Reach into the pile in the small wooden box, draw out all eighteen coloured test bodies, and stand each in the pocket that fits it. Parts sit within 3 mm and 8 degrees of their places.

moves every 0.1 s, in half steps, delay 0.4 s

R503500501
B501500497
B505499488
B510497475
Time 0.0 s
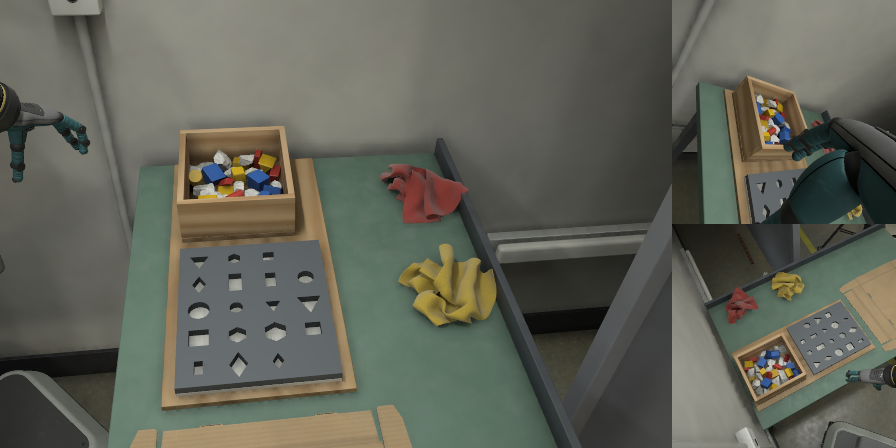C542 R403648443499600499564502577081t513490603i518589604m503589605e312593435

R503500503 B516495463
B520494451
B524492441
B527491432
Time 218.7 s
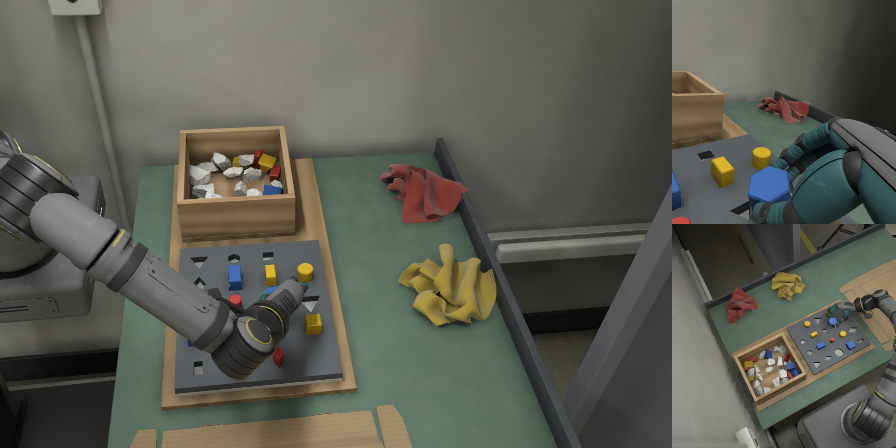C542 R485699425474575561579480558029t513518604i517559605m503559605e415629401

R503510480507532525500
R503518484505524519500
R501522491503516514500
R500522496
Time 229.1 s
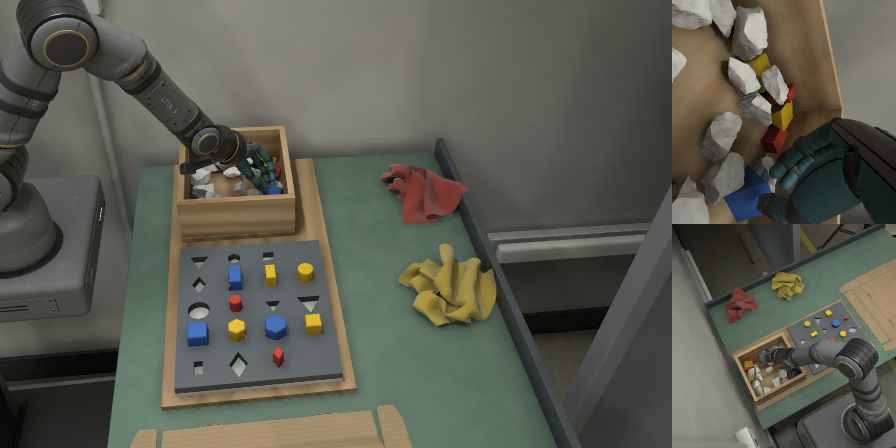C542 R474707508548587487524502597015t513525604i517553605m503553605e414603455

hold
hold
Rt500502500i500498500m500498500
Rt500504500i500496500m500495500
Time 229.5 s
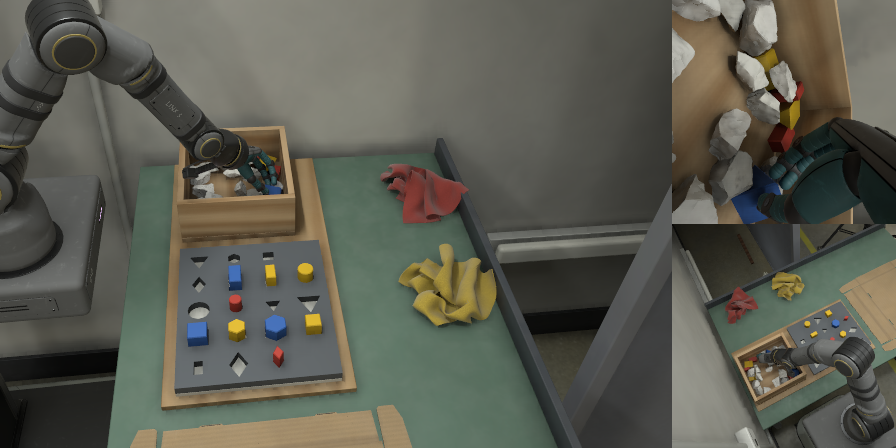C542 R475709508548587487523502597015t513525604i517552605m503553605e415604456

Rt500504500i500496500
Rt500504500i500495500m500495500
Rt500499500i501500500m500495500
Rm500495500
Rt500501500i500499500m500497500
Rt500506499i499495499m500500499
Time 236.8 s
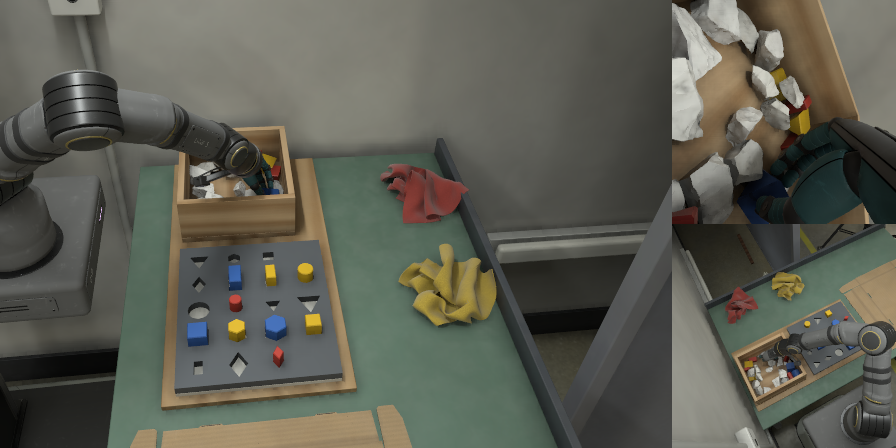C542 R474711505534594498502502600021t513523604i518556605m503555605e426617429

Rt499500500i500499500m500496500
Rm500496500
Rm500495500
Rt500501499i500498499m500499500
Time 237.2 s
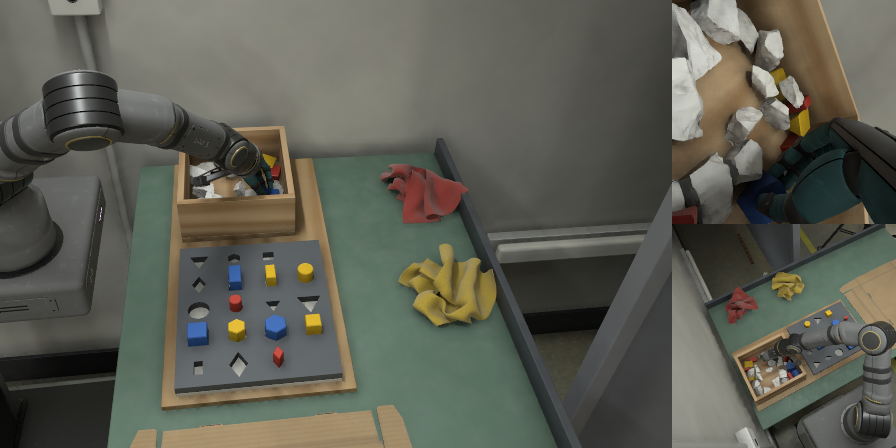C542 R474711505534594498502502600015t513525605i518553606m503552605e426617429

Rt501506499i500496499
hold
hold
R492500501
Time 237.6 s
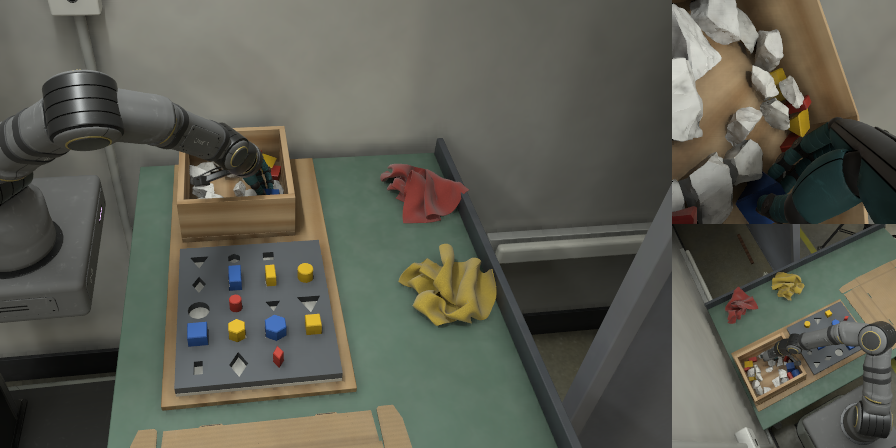C542 R474710505534594498502502600013t512524605i518552606m503548605e426617429

R485500499t500504499
R477500500m501499499
R473498502
R471500502
R471500502
R479502501
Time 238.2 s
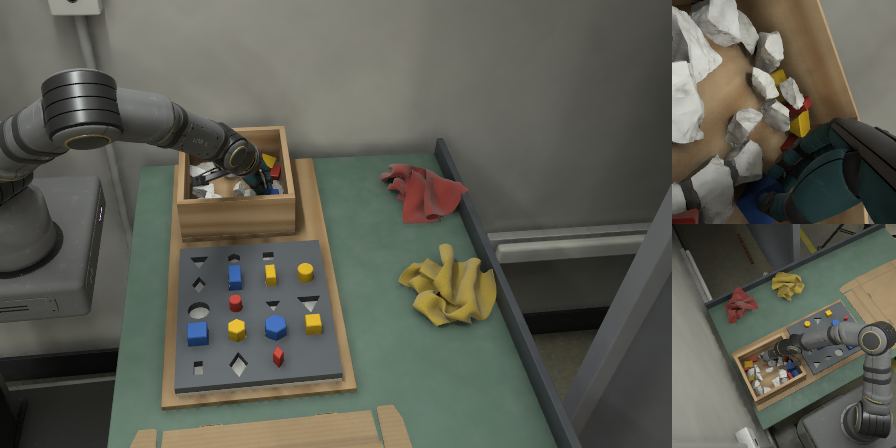C542 R473710505534594498502502600011t513526605i518551605m503549605e425616429

hold
hold
R497500499
R499500498
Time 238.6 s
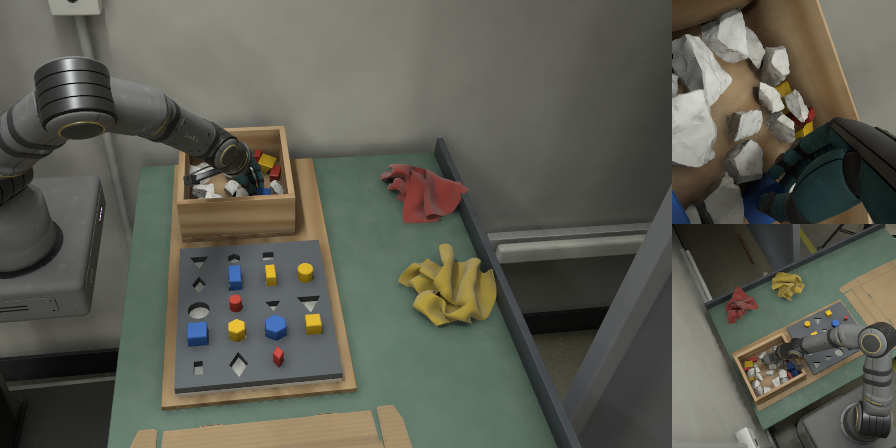C542 R470710506534594498502502600011t512526605i518551605m504548605e423613431

hold
hold
R497500499t502504499
R494500500
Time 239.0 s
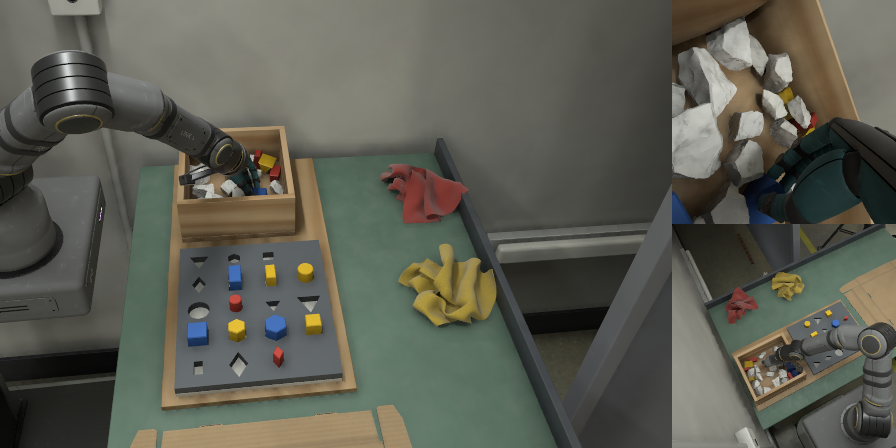C542 R468710506534594498502502600011t512526605i518550605m504549605e423612432

R490502502
R488502502
R490502502
hold
hold
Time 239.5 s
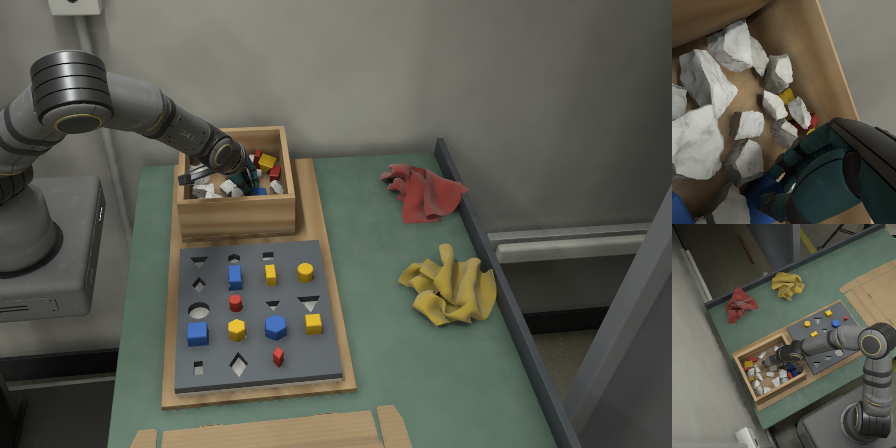C542 R467710506534594498502502600011t512526604i518550605m504549605e423612432

hold
R506502500
R512502498
R518502497
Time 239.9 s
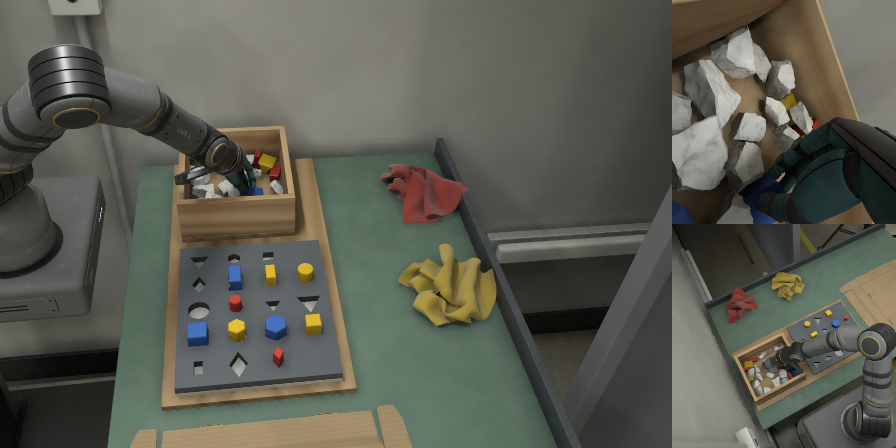C542 R466710506534594498502502600011t513526604i518550605m504548605e422611433

R523502498
R518502497
hold
hold
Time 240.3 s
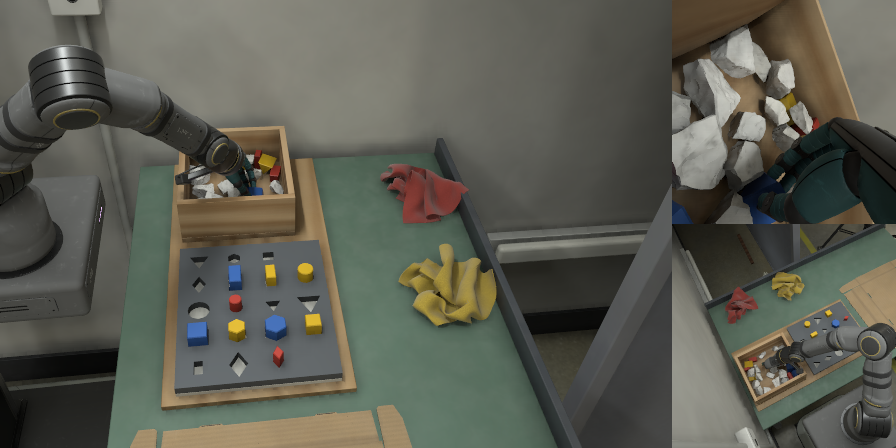C542 R466710506534594498502502600011t513526604i518550605m504548605e422611433

hold
hold
R504496500t501503499
R504490500500502500500t500501500i500499500m500499500
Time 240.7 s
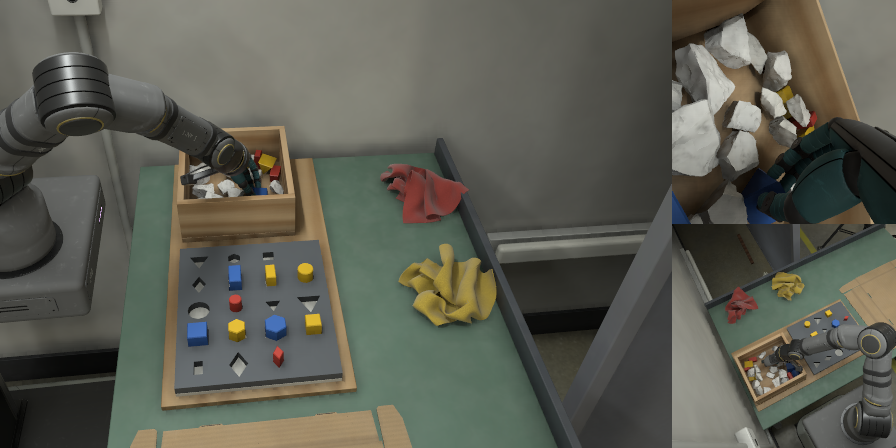C542 R468710506534594498502502600011t513526604i518550605m504548605e423613431

R503484501500504500500t500499500i500501500m500501500
R500480500503508501500t500498500i500502500m500502500
R498480501506518504500t500497500i500503500m500504500
R500484500509528507500t500492500i500509500m500510500
R500488500512538510500t500488500i500513500m500513500
R502490499513542512500t500491500m500513501
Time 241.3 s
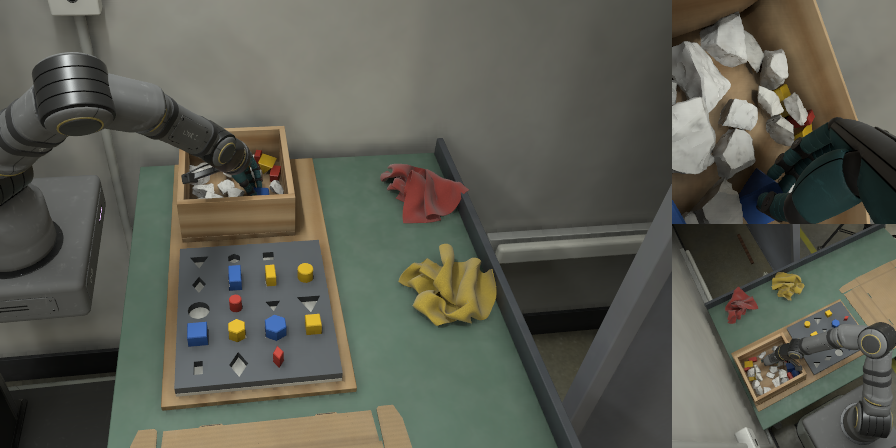C542 R469710506534594497503502600011t513526604i518550605m504548605e423612431

R502490499513544512500
R504490499512544510500
R502490499514542510500
R504490499514542510500
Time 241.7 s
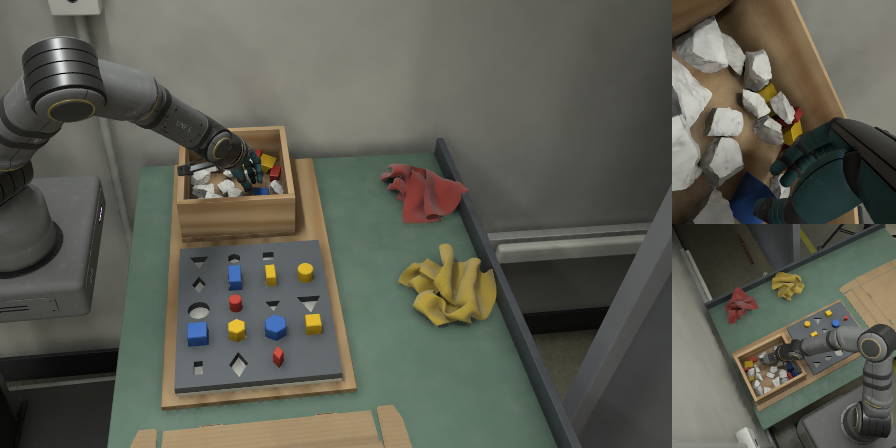C542 R469707506530595497515498599026t513519605i518558605m504557605e420608435

R504490499514542510500
R504490499512544510500
R504490499512544510500
R503490497512544510500
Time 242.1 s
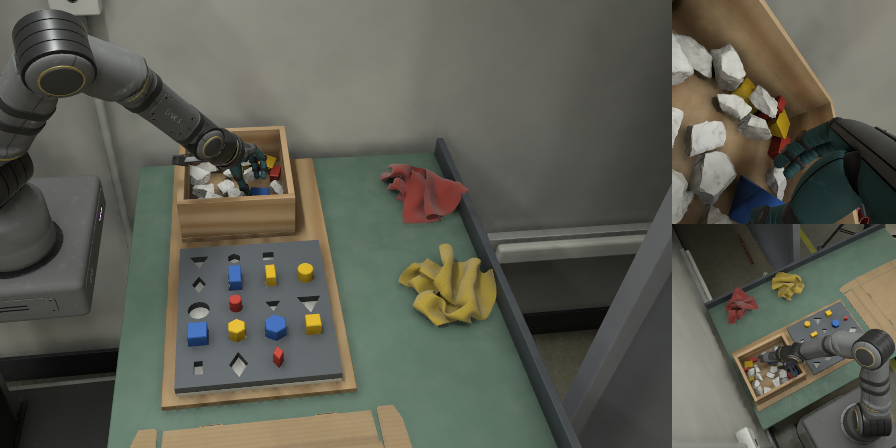C542 R468706506524597498538493592039t513514604i518565605m504565606e416604442

R503494497512544510500
R503496497515544511500
R501498497513542512500
R501498497512542510500
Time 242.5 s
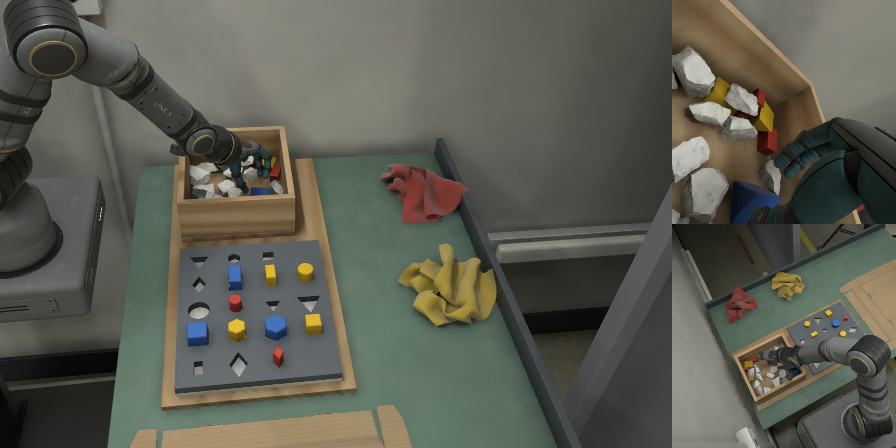C542 R469704506518598500558489581039t513513604i518565605m504565606e412601448

R501498497512542510500
R501498497512544510500
R503498497512544510500
R503500497513544512500
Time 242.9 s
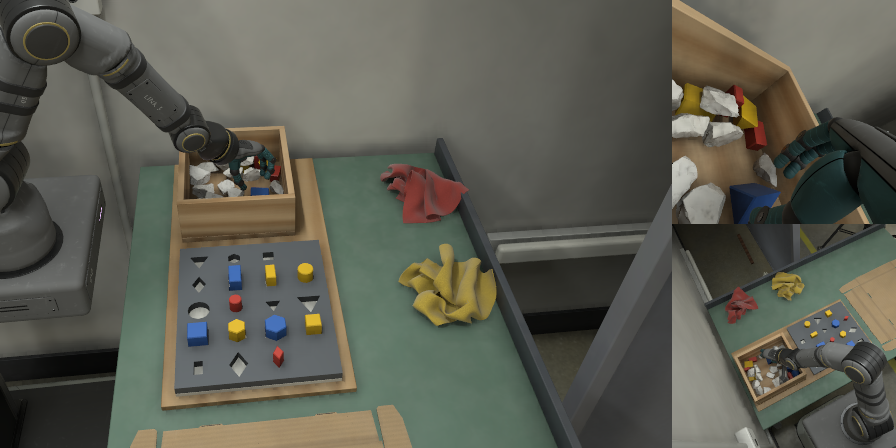C542 R469704506512599504576488564039t513513604i518565605m504565606e408599453

R504500499513544512500
R506502498515544511500
R507504497514542510500
R509508496512542510500
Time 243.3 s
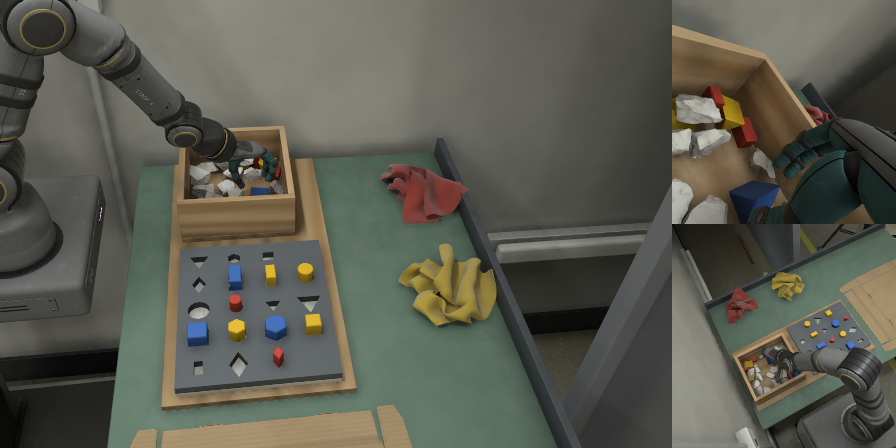C542 R469704506508599508589489544039t513513604i518565605m504565606e405598458

R511508496512540510500
R512508498510538509500
R510506498509528507500
hold
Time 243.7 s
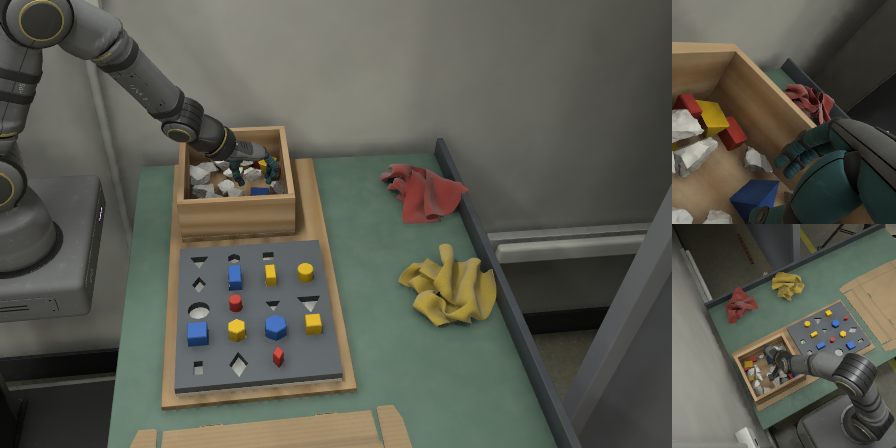C542 R469704506504599514597493521039t513513604i518565605m504565606e404598462

hold
R502500499500502500500
hold
hold
